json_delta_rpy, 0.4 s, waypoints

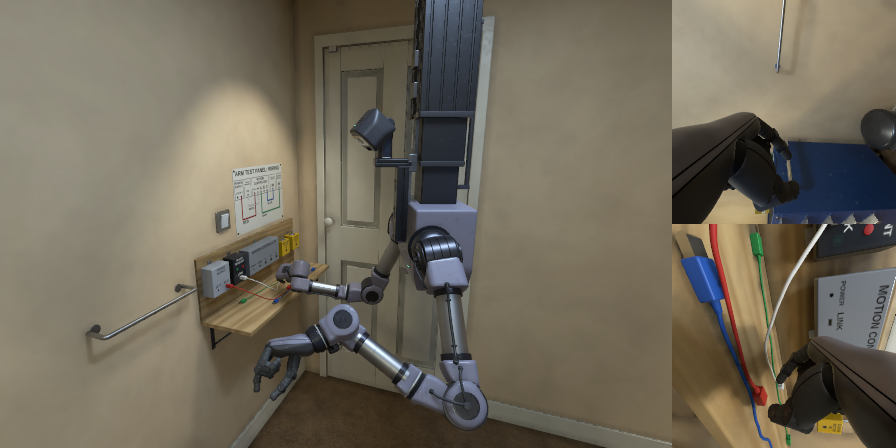R 549 -473 862, -10 -73 -67, 95 -28 16, 16, tips 15 25 125, 22 68 125, 5 44 74, -11 40 66, -27 38 59. L 459 442 997, 38 65 -66, -92 32 -22, 16, tips 15 -25 124, 22 -68 126, 5 -43 74, -11 -40 66, -27 -38 59. Base. Camera 295 1108 1532, 1 -97 -24, -100 -1 0

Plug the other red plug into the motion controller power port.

{"right": {"position": {"x": -1.9, "y": -4.8, "z": -24.8}, "rotation": {"roll": 0.0, "pitch": 0.1, "yaw": 0.0}, "thumb": {"thumb_x": 0.0, "thumb_y": -0.5, "thumb_z": 0.2}, "index": {"index_x": -0.2, "index_y": 0.2, "index_z": 0.0}, "middle": {"middle_x": 0.0, "middle_y": 0.0, "middle_z": 0.1}, "ring": {"ring_x": 0.0, "ring_y": 0.7, "ring_z": 0.2}, "little": {"little_x": 0.0, "little_y": 0.0, "little_z": 0.6}}, "left": {"position": {"x": -0.3, "y": 0.0, "z": -0.1}, "thumb": {"thumb_x": 0.0, "thumb_y": 0.3, "thumb_z": 0.1}, "index": {"index_x": 0.0, "index_y": -0.1, "index_z": -0.1}, "middle": {"middle_x": 0.0, "middle_y": -0.3, "middle_z": -0.3}, "ring": {"ring_x": -0.1, "ring_y": 0.0, "ring_z": 0.1}, "little": {"little_x": 0.0, "little_y": 0.0, "little_z": 0.1}}, "base": {"forward": 0.0, "left": -0.2, "turn_left": 0.0}}
